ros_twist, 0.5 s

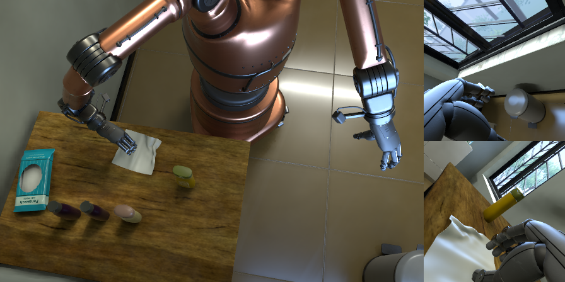R 125 -538 38, 36 11 -92, 87 30 38, 30, tips 13 18 105, 18 60 105, 3 61 105, -10 61 102. L 606 -63 292, 0 0 -100, -100 0 0, 81, tips 13 10 103, 18 -89 104, 3 -89 105, -11 -90 102. Camera 628 -537 1131, -30 19 -93, 58 81 -2

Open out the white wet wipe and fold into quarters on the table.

right_twist: {linear: {x: -0.041, y: 0.074, z: -0.012}, angular: {x: -0.26, y: 0.57, z: 0.51}}
right_gripper: {position: 0.030}
right_thumb: {thumb_x: 0.000, thumb_y: 0.000, thumb_z: 0.000}
right_index: {index_x: 0.000, index_y: 0.000, index_z: 0.000}
right_middle: {middle_x: 0.000, middle_y: 0.000, middle_z: 0.000}
right_ring: {ring_x: 0.000, ring_y: 0.000, ring_z: 0.000}
left_twist: {linear: {x: 0.000, y: 0.000, z: 0.000}, angular: {x: 0.00, y: 0.00, z: 0.00}}
left_gripper: {position: 0.081}
left_thumb: {thumb_x: 0.000, thumb_y: 0.000, thumb_z: 0.000}
left_index: {index_x: 0.000, index_y: 0.000, index_z: 0.000}
left_middle: {middle_x: 0.000, middle_y: 0.000, middle_z: 0.000}
left_ring: {ring_x: 0.000, ring_y: 0.000, ring_z: 0.000}
